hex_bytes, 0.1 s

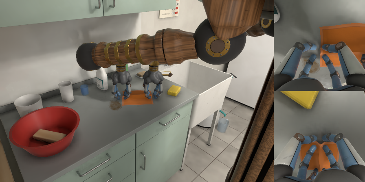R 107 646 1093, 0 100 0, -68 0 -74, 36, tips 0 -25 179, 27 0 179, 1 30 179, -29 -1 179. L -94 646 1083, 0 100 -1, 68 0 73, 38, tips 0 28 179, 27 0 179, 0 -30 179, -30 -1 178. Camera 664, 0 49 87, 100 -1 0

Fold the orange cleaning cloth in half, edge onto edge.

7F780B7FF800800800DB48008148007EE8008017FF7E87FC8197FE7FC7F580D801800800800D848007EE8007EE80080080080E80080F800806
